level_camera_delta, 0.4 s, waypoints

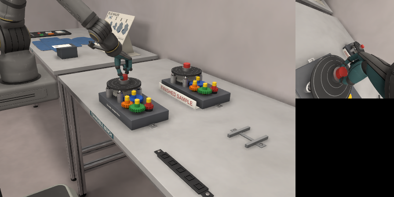R -94 333 1001, 0 100 0, 72 0 69, 12, tips 2 21 104, 19 53 105, 5 38 58. Base. Camera 457, 0 40 92, 100 0 0

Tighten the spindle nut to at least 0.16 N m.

R500500500500500500488t509501500i495502499m500500499 B499500500
